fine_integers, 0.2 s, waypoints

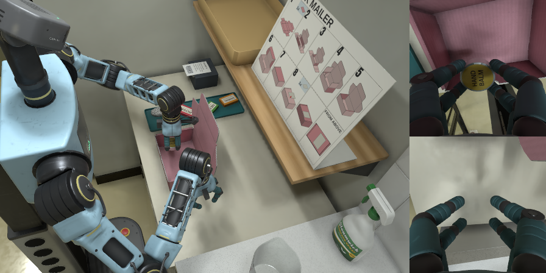R 420 -158 937, 18 1 -98, 98 7 18, 34, tips 18 -25 131, 19 25 131, -19 25 131, -19 -25 131. L 384 99 914, 0 0 -100, -19 -98 0, 30, tips 19 23 130, 19 -24 130, -19 -23 131, -19 23 130. Base. Camera 201 -649 1906, 24 58 -78, 95 -32 6
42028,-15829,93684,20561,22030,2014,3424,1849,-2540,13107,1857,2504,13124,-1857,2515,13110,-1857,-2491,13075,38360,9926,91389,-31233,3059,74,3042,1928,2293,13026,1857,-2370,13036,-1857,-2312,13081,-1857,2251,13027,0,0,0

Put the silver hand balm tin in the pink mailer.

42013,-15825,93699,20567,22038,2033,3506,1849,-2524,13142,1857,2562,13100,-1857,2597,13081,-1857,-2526,13082,38191,7349,85873,-31460,160,5,1557,1829,966,12607,1857,-305,12248,-1857,-201,12333,-1857,421,12388,46,31,-7
